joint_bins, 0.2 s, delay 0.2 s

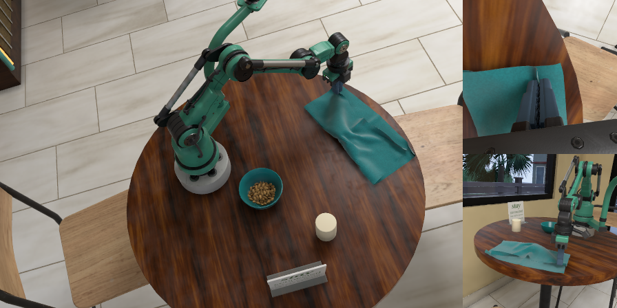R joints -60 53 125 0 90 79, 208 369 774, 0 0 -100, 33 95 0, 2. Camera 560 -387 1866, -39 35 -85, 84 52 -17

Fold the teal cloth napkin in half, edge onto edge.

128 129 127 128 128 128 73
